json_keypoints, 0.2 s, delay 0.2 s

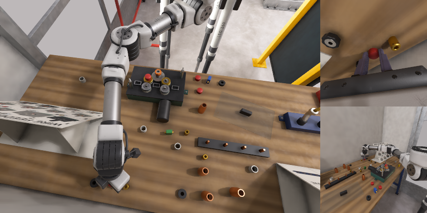R 940 -219 20, 30 -16 -94, 50 86 1, 26. Base. Camera 911 -53 609, -44 -7 -90, -16 99 0
{"arm": {"points": [904.0, -199.6, 132.4, 928.5, -238.6, 19.3, 951.6, -198.9, 19.9]}, "base": [0.0, 0.0, 0.000]}

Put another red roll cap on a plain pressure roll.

{"arm": {"points": [835.3, -191.8, 167.7, 864.2, -225.9, 54.9, 881.1, -194.5, 55.4]}, "base": [0.2, 0.1, 0.000]}
